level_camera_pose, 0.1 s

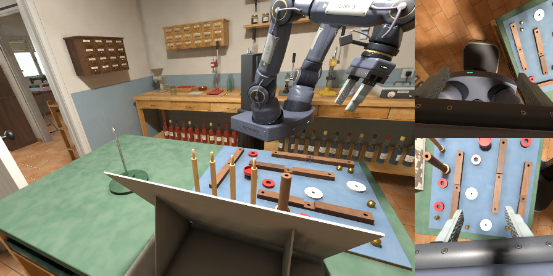R 381 163 531, -34 94 7, 21 0 98, 66. L 594 -9 784, 0 100 0, -79 0 -61, 110. Base. Camera 459, -3 42 91, 100 7 0
R595541383466594507521500598066 L649498446500600500421500439110 B500500500

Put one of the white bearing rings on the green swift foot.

R601552383456590500500500600066 L648498446
